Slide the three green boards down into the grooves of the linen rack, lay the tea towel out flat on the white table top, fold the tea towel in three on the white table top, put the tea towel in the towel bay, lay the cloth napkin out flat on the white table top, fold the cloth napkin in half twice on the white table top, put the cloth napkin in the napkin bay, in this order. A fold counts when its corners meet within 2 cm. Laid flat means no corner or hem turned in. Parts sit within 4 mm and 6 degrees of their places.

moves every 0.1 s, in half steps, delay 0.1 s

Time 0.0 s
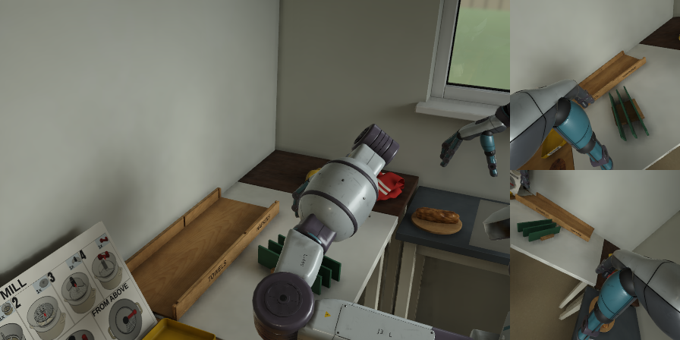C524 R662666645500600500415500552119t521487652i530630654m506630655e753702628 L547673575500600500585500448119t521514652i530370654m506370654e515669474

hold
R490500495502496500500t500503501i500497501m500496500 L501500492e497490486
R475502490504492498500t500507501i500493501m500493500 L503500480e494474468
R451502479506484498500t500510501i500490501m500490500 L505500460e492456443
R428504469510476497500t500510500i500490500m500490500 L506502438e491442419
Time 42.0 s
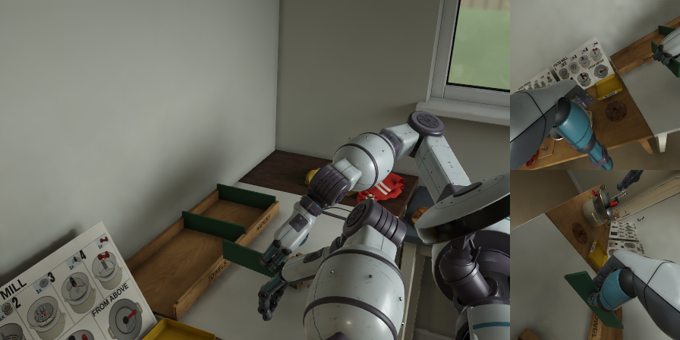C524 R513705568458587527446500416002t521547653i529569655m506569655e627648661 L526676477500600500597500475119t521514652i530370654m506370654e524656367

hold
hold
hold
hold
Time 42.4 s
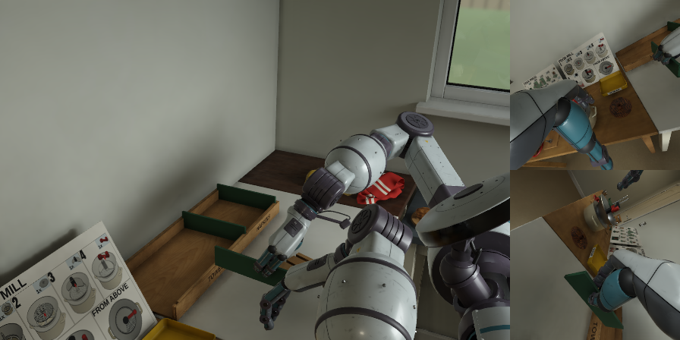C524 R510705564457587526449500414002t521547653i529569655m506569655e619648659 L527676474500600500598500478119t521514652i530370654m506370654e530656360

hold
R484500499
R466500498500498500500
R440500498500496500500
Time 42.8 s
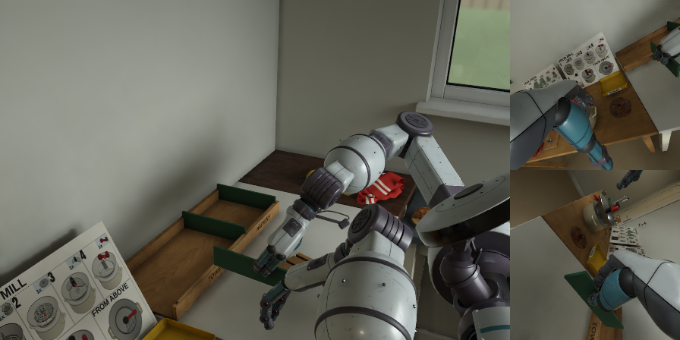C524 R508705564457587526449500414002t521547653i529569655m506569655e618648659 L527676474500600500598500478119t521514652i530370654m506370654e530656360

R422500497502494500500
R408502498502494502500e430478475
R404502498502494502500
R402504497500494502500
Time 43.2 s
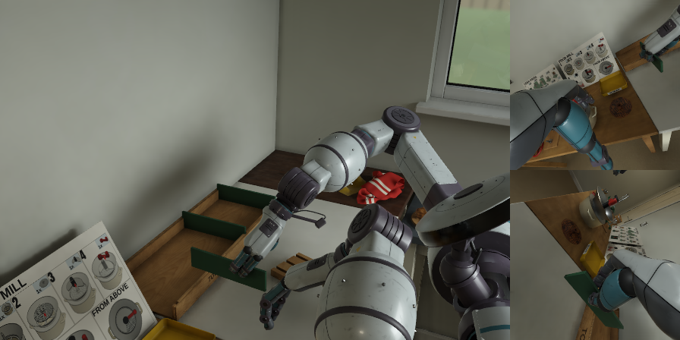C524 R490705563456586525453501412002t521547653i529569655m506569655e603642653 L527676474500600500598500478119t521514652i530370654m506370654e530656360

R402504497500494502500
R402506497502492502500e428498471
R402506497502492502500
R402508499502494502500
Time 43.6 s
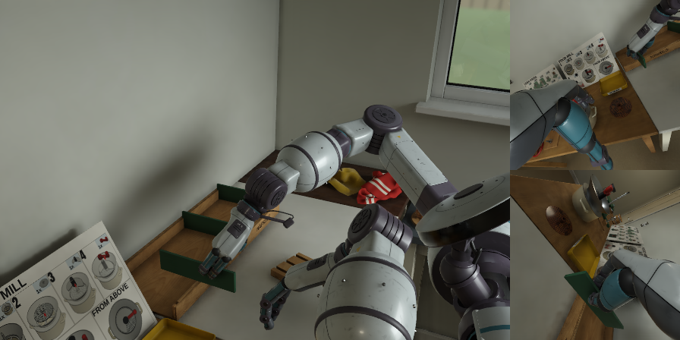C524 R472706562455586523457502410002t521547653i529569655m506569655e592640648 L527676474500600500598500478119t521514652i530370654m506370654e530656361

R402506501500494502500
R404512500
R404516500
R414518500
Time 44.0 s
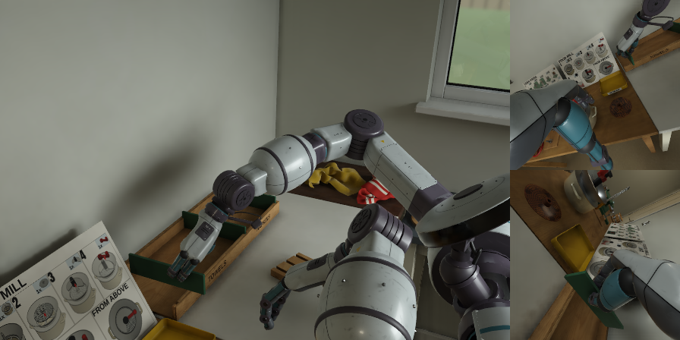C524 R453708562454586521460502408002t521547653i529569655m506569655e577642641 L527676474500600500598500478119t521514652i530370654m506370654e530656361

R426516501
R448514501e461520481
R464508500
R484504501
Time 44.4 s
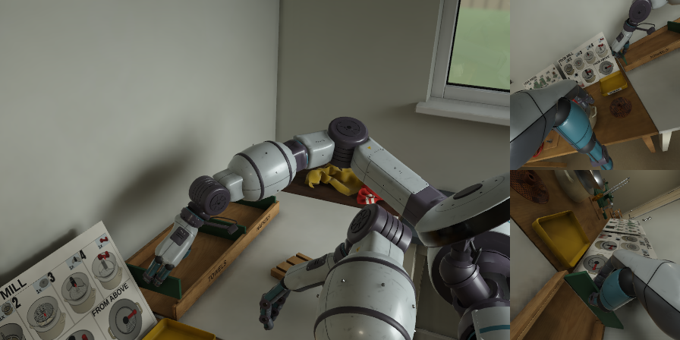C524 R439712561454586521460502408002t521547653i529569655m506569655e566645635 L526676474500600500598500478119t521514652i530370654m506370654e530656360

R496502500502500502500
R500498500
hold
hold
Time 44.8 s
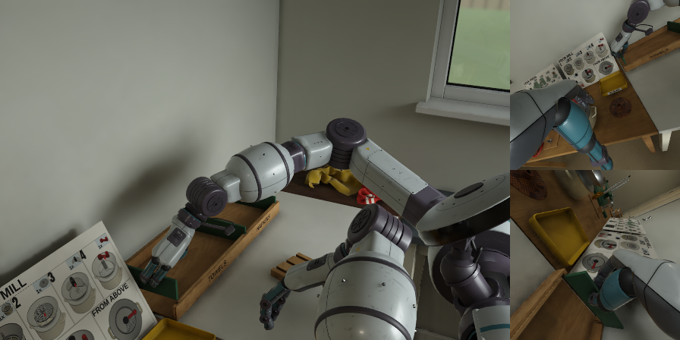C524 R437712561454586522460502408002t521547653i529569655m506569655e564646634 L527676474500600500598500478119t521514652i530370654m506370654e530656360

hold
hold
hold
R502500500
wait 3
R500502498500500502500
R500504496
R500506496500500504500
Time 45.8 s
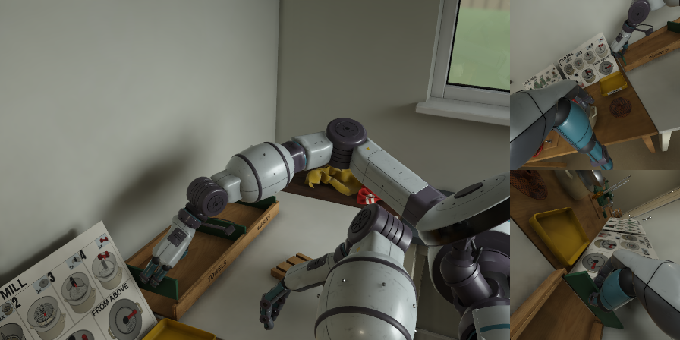C524 R438712561453586522460502408002t521547653i529569655m506569655e565646634 L527676474500600500598500478119t521514652i530370654m506370654e530656360

R500508498
R500510500
R500508500
R502506500502500502500
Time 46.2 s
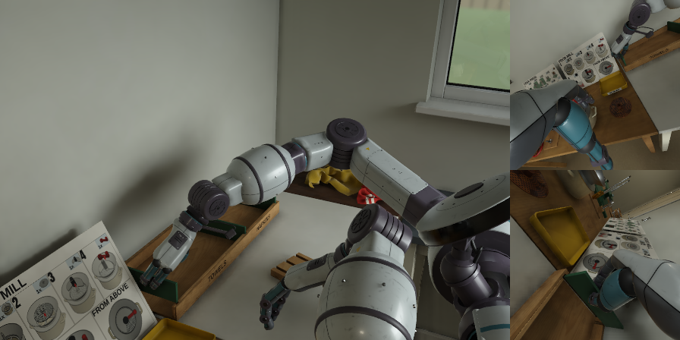C524 R438714561452585522460501408002t521547653i529569655m506569655e565646635 L527676474500600500598500478119t521514652i530370654m506370654e530656360

hold
hold
hold
hold
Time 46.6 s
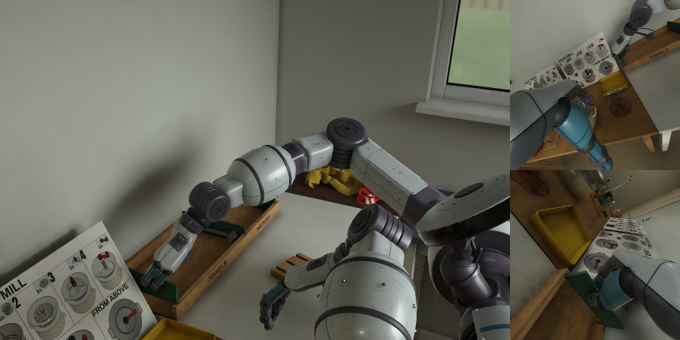C524 R438714561451584523460501408002t521547653i529569655m506569655e565646635 L527676474500600500598500478119t521514652i530370654m506370654e531656360

R502500498
R504502498
R502502498500498498500
R502502498498498498500
R500504498t503526489i501482492
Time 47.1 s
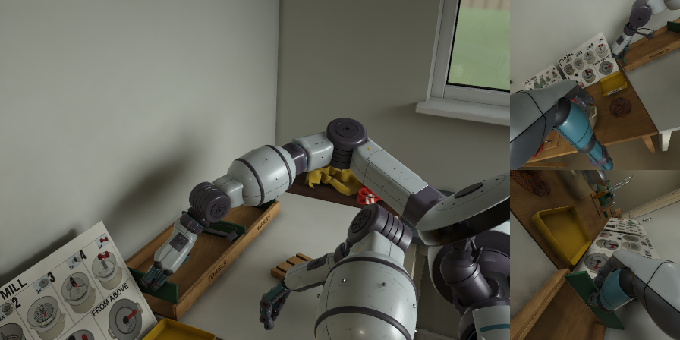C524 R438715561452585522460501408002t521547653i529569655m506569655e565646635 L527676474500600500598500478119t521514652i530370654m506370654e530656360

R500504500498500498500
R500508500
R500508500t502526490i498483493m500489495
R502508500500500498500
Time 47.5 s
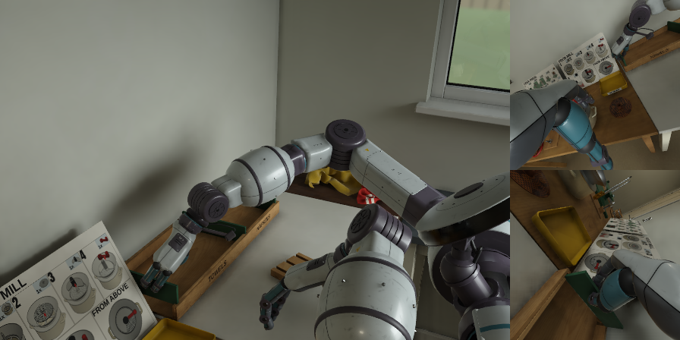C524 R438716561452585521460501408002t522546653i532569655m506569655e564647635 L527676474500600500598500478119t521514652i530370654m506370654e530656360

hold
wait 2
R500504500
R502506500
R502512500
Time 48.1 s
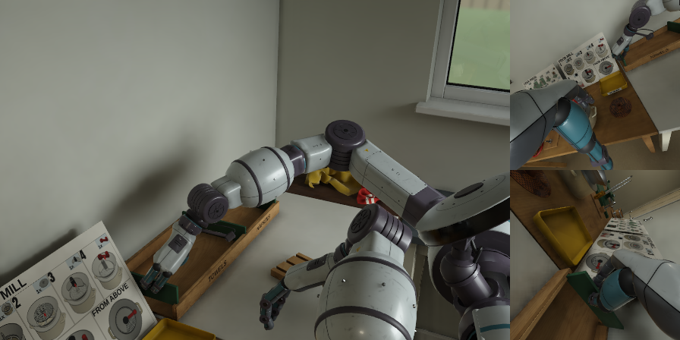C524 R438717561453586521460501408002t522546653i530569655m506568655e564648635 L527676474500600500598500478119t521514652i530370654m506370654e531656360

R502516500
R502520500
R502520502
R502518502
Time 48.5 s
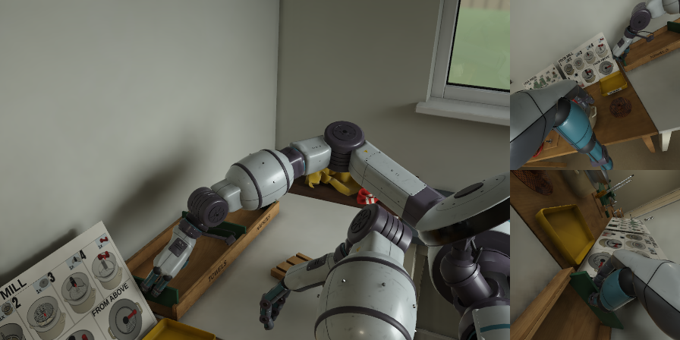C524 R438720561453586521460501408002t521546653i530569655m506568655e564649635 L527676474500600500598500478119t521514652i530370654m506370654e530656360

R502516502
R502512502
R502510502
hold
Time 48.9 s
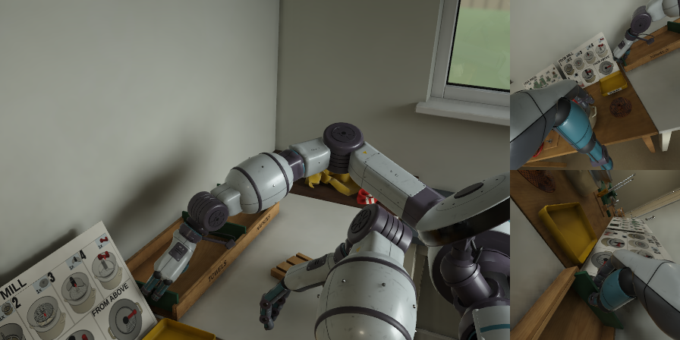C524 R438723561453586521461501408002t521547653i530569655m506569655e563650635 L527676474500600500598500478119t521514652i530370654m506370654e531656360

hold
hold
R502504502t501513496i500491497m500495498
Rt500499500i500499500m500499500
Ri500501500m500501500
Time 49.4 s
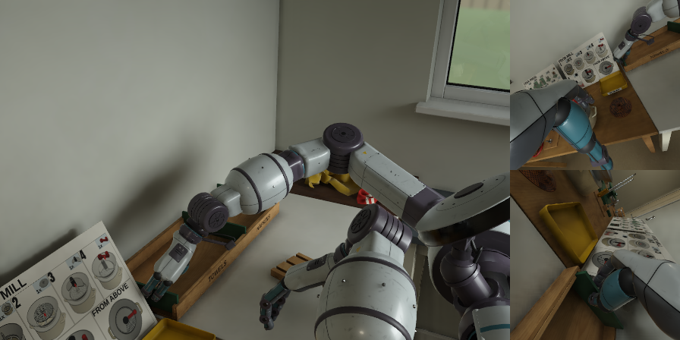C524 R438723561453586521461501408002t521546653i530569655m505569655e563650635 L527676474500600500598500478119t521514652i530370654m506370654e530656360

hold
Rt500500499i500500499m500501499
Rt500499500i500500499
Rt500496500i500504500m500504500
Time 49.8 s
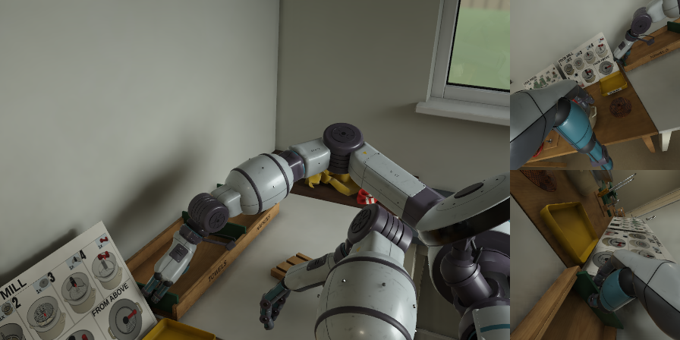C524 R438723561453586521460501408006t521545653i530572655m505571655e563650635 L527676474500600500598500478119t521514652i530370654m506370654e530656360

Ri500504500m500505500
hold
Ri499500500
Ri500499500
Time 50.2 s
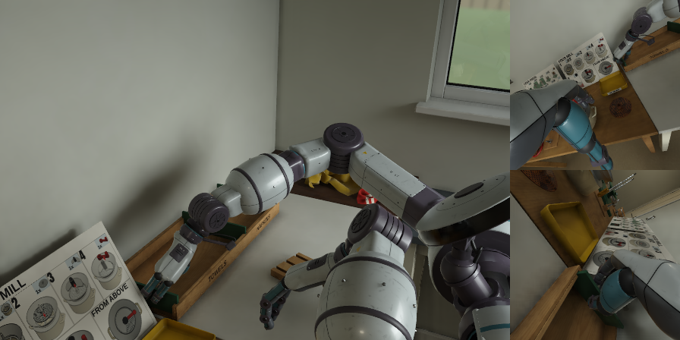C524 R438723561453586521460501408014t521541653i530576655m505575655e564650635 L527676474500600500598500478119t521514652i530370654m506370654e530656360

hold
Rm501502500
R502494498
R508482497m500501501
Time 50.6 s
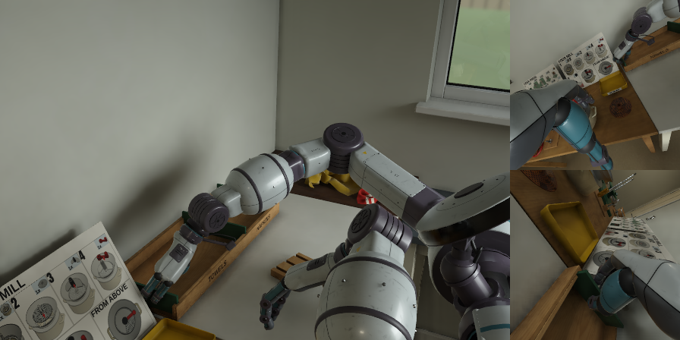C524 R438723561453586521460501408014t521541653i530575655m506575654e563650635 L527676474500600500598500478119t521514652i530370654m506370654e530656360

R518464493
R533448490
R549438489m500499499
R563440494t500501500
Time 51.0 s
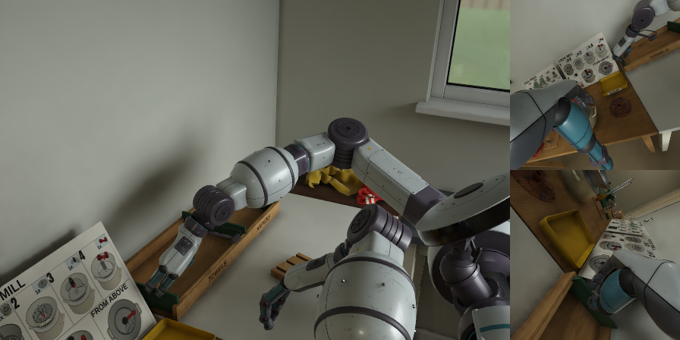C524 R443716560453586521460501408014t521541653i530575655m506576655e566646636 L527676474500600500598500478119t521514652i530370654m506370654e530656360

R568444499498506500500
R570448503496514496500m500499500e557468522
R572450507494518494500
R573454511495520492500
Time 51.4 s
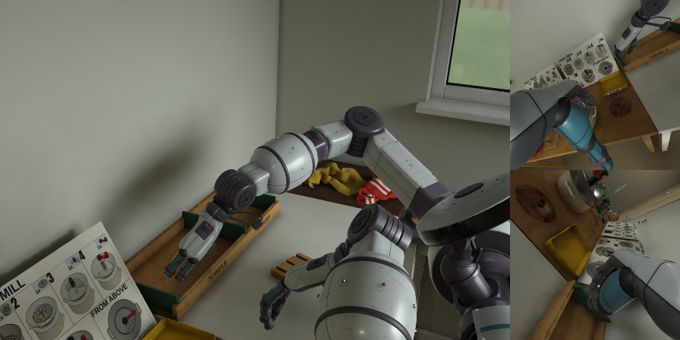C524 R457704560455586523455500411013t521542653i530575655m506575654e577639640 L527676474500600500598500478119t521514652i530370654m506370654e530656360

R575456515494520494500
R575456521496520494500
R575458523496520494500
R572460525497520492500
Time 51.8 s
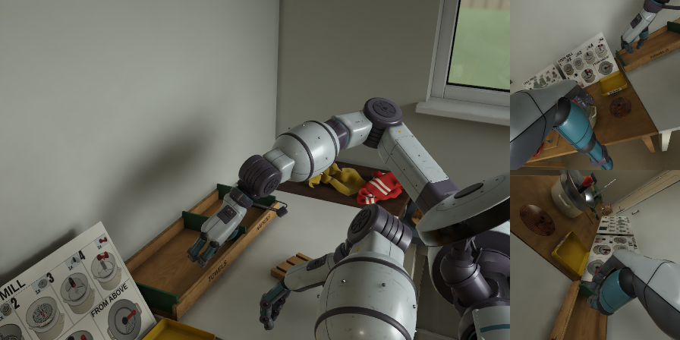C524 R472695564461589526443499418012t521542653i530575655m506574655e590634645 L527676474500600500598500478119t521514652i530370654m506370654e530656360

R572464529495520492500
R572466533494520494500e569508525
R574470537496518494500
R576472539496518494500
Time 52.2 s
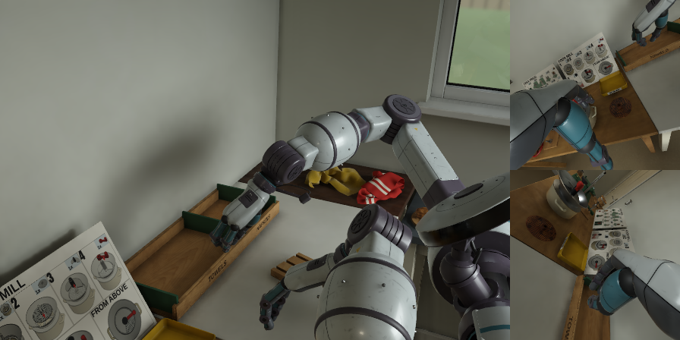C524 R489688571469591527431498427012t521542653i530575655m506574655e608634651 L527676474500600500598500478119t521514652i530370654m506370654e530657360

R575474543497518492500
R573478545497518492500
R567484545496516494500
R559488542496514494500
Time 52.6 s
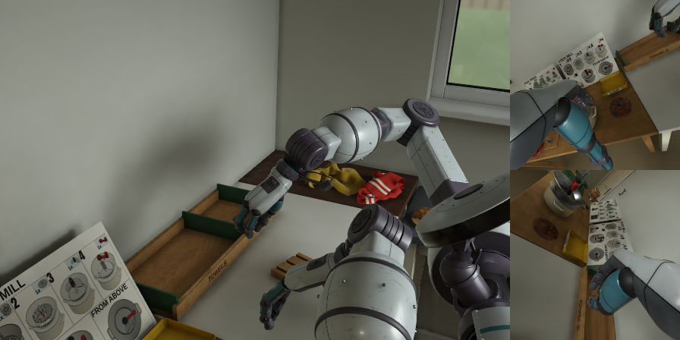C524 R504683580476593528423499436012t521542653i530575655m506574655e622639656 L527676474500600500598500478119t521514652i530370654m506370654e530657360

R548494535498512494500
R534496526498508496500
R521498515
R510498507500502498500
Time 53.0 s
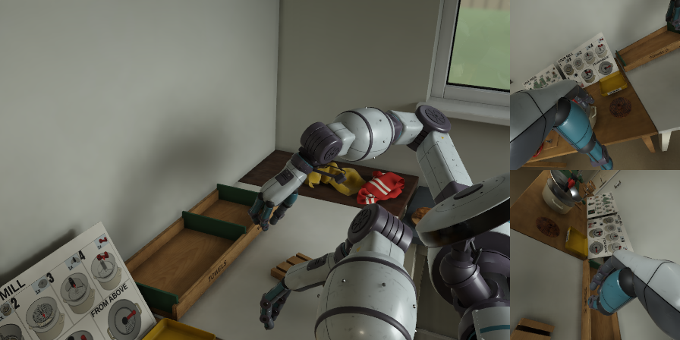C524 R511682585479594527420499440012t521542653i530575655m506574655e629643659 L527676474500600500598500478119t521514652i530370654m506370654e530657360

R502500500
hold
hold
hold
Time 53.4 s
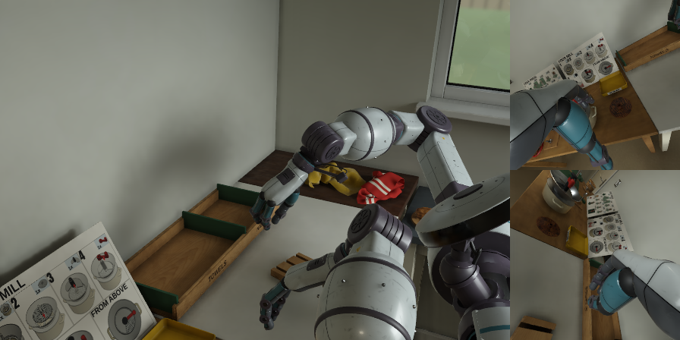C524 R512682585480594528419500441012t521542653i530575655m506574655e630644659 L527676474500600500598500478119t521514652i530370654m506370654e530657360

B499497498
B497493495
B495488491
B493483488
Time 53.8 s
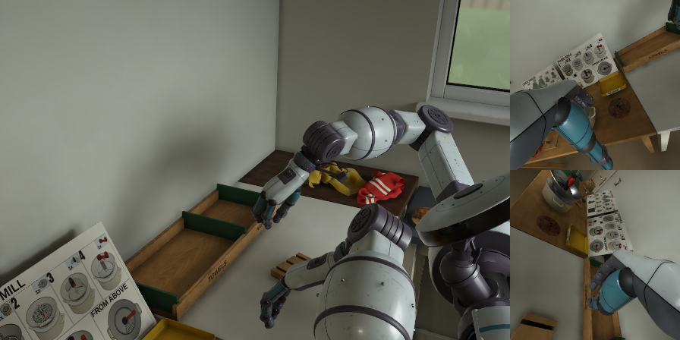C524 R514682589481594528419501442012t521542653i530575655m506574655e634643661 L528676477500600500597500477119t521514652i530370654m506370654e530657364

B491477485
B489473483
B487470480
B486467477
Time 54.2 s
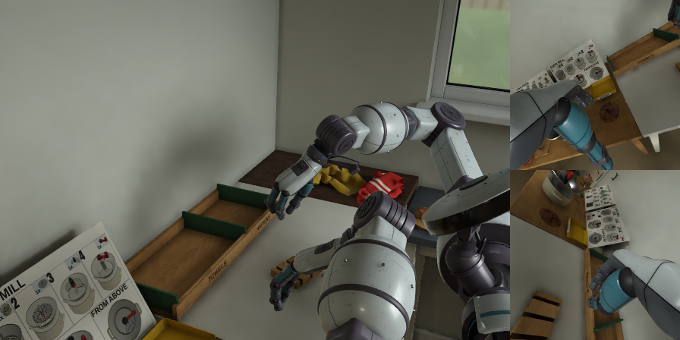C524 R524682602482594529416500445012t521542653i530575655m506574655e644644668 L533676490500600500596500473119t521514652i530370654m506370654e531657374

B485464475
B484462474
B483461474
B483460473
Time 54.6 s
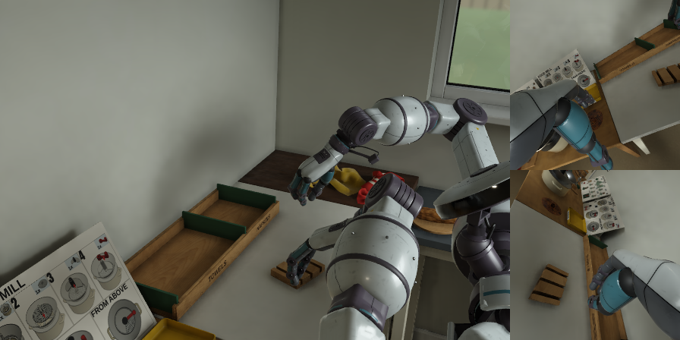C524 R544682627484594530412500452012t521542653i530575655m506574655e671644684 L544676514500600500594500466119t521514652i530370654m506370654e533657401

B483460474
B484462474
B484464475
B486466476
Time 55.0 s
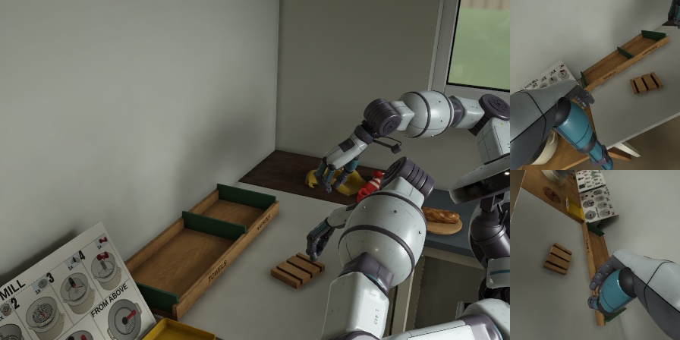C524 R563682645486594531409500458012t521542653i530575655m506574655e690644693 L555676533500600500592500460119t521514652i530370654m506370654e536656418

B487468479
B489472482
B490476484
B492481487
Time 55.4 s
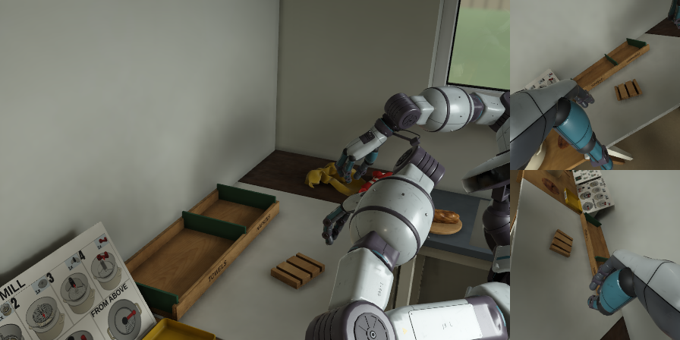C524 R580682661487594532407500463012t521542653i530575655m506574655e710644702 L566676549500600500589500454119t521514652i530370654m506370654e540656437

B494486490
B496491494
hold
hold
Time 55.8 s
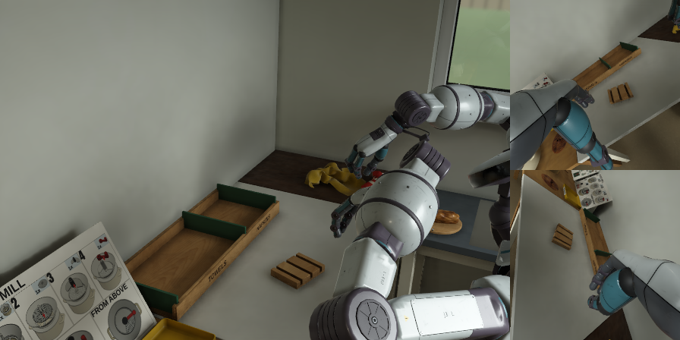C524 R587682668488594532406500465012t521542653i530575655m506574655e721644705 L571676556500600500588500452119t521514652i530370654m506370654e542656446

hold
hold
hold
hold
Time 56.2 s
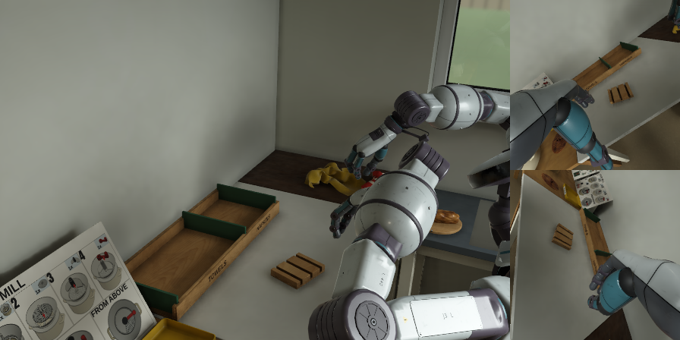C524 R587682667488594532406500465012t521542653i530575655m506574655e721644705 L570676556500600500588500452119t521514652i530370654m506370654e543657446

R507500517498502500500t500496500i500503500m500504500
R512502537494504500500t500493500i500507500m500507500
R520504565490508497500t500490500i499509500m500510500
R526508586486510497500t500489500i499510500m500510500
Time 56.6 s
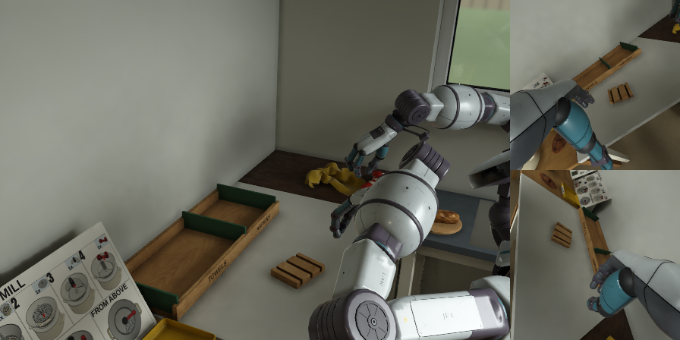C524 R589682672489595530406500467022t521537653i530579655m506580654e723646706 L570676556500600500588500452119t521514652i530370654m506370654e543657446

R529514598484512497500t500489500i500511500m500511500
R531520604482514497500t500490500i500509500m500509500
R529528604482516497500t500494500i500506500
R527538600480516495500
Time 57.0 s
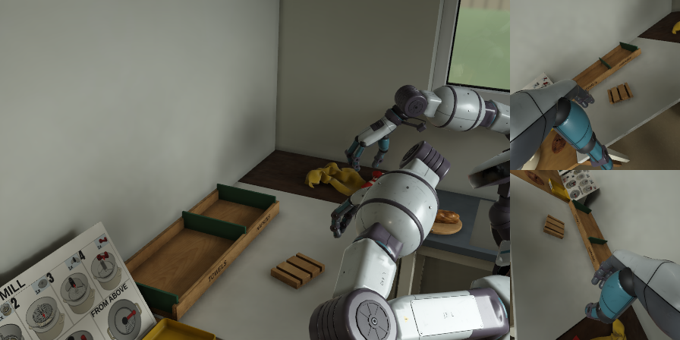C524 R595686691494598519403498476048t521524653i530592655m506592654e731657706 L570676556500600500588500452119t521514652i530370654m506370654e543657446

R525546598480516495500
R522556594478518495500
R514566587482522497500
R509574577486524497500
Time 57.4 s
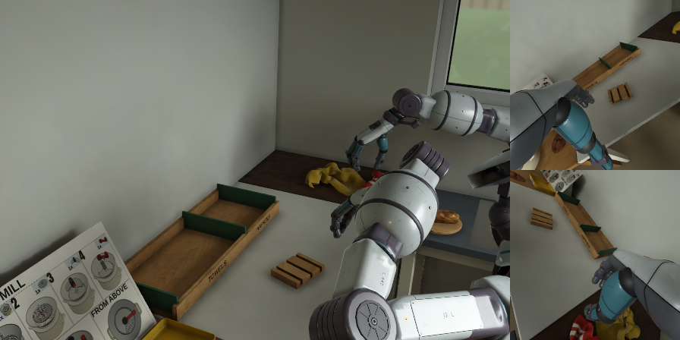C524 R599696710499600505401499488051t521523653i530594655m506594655e735665707 L570676556500600500588500452119t521514652i530370654m506370654e543657446

R504574556492524497500
R501572538498522500500
R499556520502516500500
R499542510502510500500
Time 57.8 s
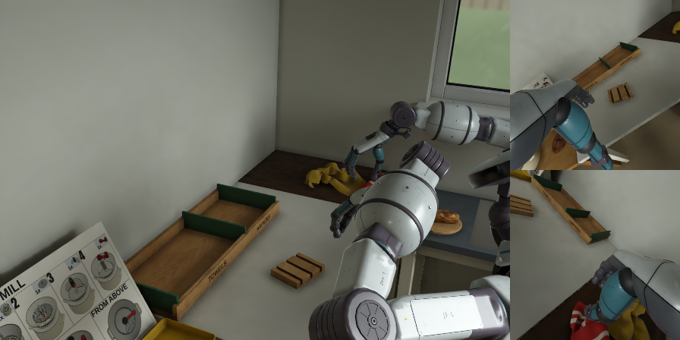C524 R600710721500600499400500503051t521523653i530594655m506594655e737670707 L570676556500600500588500452119t521514652i530370654m506370654e543657446

R498520504502506500500
hold
hold
hold
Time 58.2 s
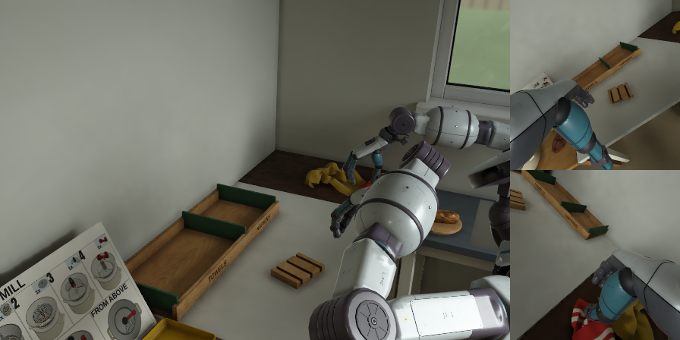C524 R600714722500600500400500507051t521523653i530594655m506594655e738672707 L570676556500600500588500452119t521514652i530370654m506370654e543656446

hold
hold
hold
R498500498
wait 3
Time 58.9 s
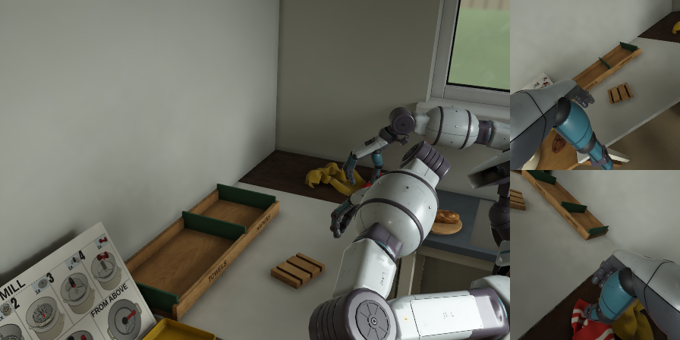C524 R600714722500600500400500507051t521523653i530594655m506594655e737672707 L570676556500600500588500452119t521514652i530370654m506370654e543656446

R500514502
R498530502
R498550504
R496562506
R498566506
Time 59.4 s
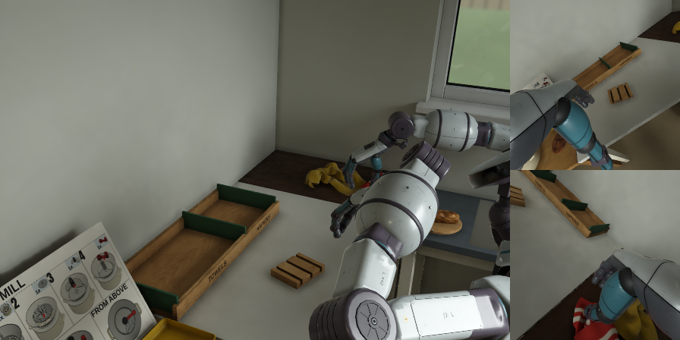C524 R599719722500600500400500507051t521523653i530594655m506594655e737673707 L570676556500600500588500452119t521514652i530370654m506370654e543656446

R498560504e500516502
R498546502
R500534500
R498514500
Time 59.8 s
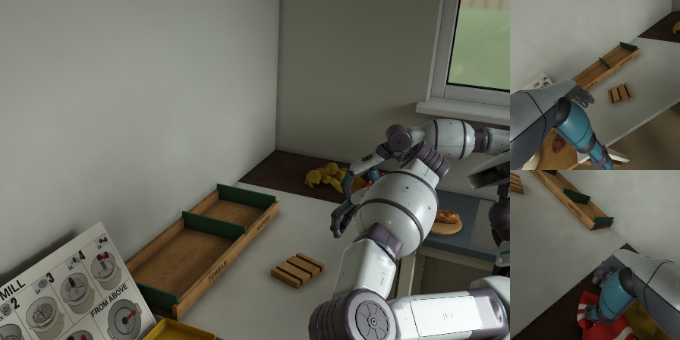C524 R599732723500600500400500507051t521523653i530594655m506594655e737675707 L570676556500600500588500452119t521514652i530370654m506370654e543657446

hold
hold
Rt501500500
hold
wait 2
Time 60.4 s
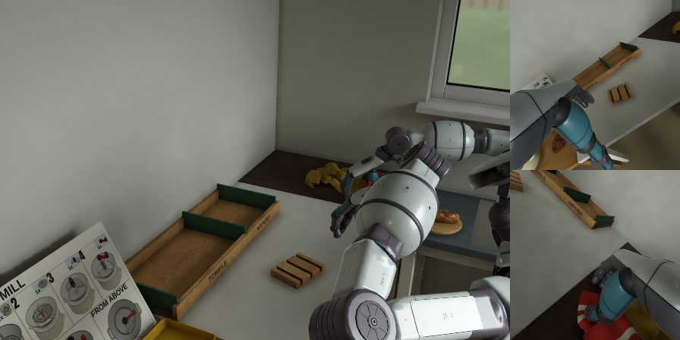C524 R598733723500600500400500507051t521522653i530594655m506594655e737675707 L570676556500600500588500452119t521514652i530370654m506370654e542657446

R500506502499500492500t501504500i500496500m500496500
R498506502499500486500t501505500i500495500m500495500
Rm500495500
R500510500500500494500t500504500i500494500m500495500
Rt500503500i500494500m500495500
